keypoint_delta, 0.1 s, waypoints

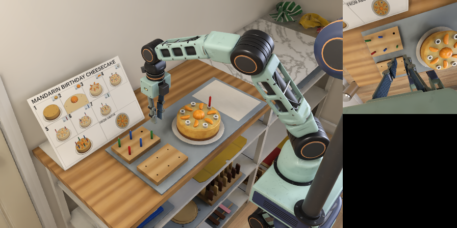R -46 848 986, 1 100 1, 68 -1 73, 23. Base. Camera 1016, 1 65 76, 100 -1 0

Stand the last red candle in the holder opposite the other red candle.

R428513449498500500498501500 B499500500
